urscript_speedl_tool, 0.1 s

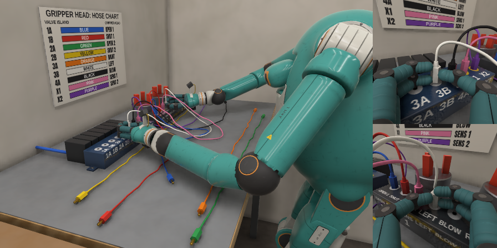R -94 322 1229, -99 10 -11, -13 -13 98, 3, tips 0 -11 130, 12 7 129, -12 12 132. L -205 323 942, -65 0 76, 76 2 65, 7, tips 0 13 129, 12 -11 131, -12 -11 130. Base. Camera 391, 0 32 95, 100 1 0

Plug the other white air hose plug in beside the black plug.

speedl(in_tool([-0.005, 0.000, 0.001, 0.00, 0.00, 0.00]), a=5) # right
rq_move(255) # right
set_thumb([0.000, 0.000, 0.000]) # right
set_index([0.000, 0.000, 0.000]) # right
set_middle([0.000, 0.000, 0.000]) # right
speedl(in_tool([-0.003, -0.001, 0.001, 0.00, 0.00, 0.00]), a=5) # left
rq_move(255) # left
set_thumb([0.000, 0.000, 0.000]) # left
set_index([0.000, 0.000, 0.000]) # left
set_middle([0.000, 0.000, 0.000]) # left
set_base([0.000, 0.000, 0.00])
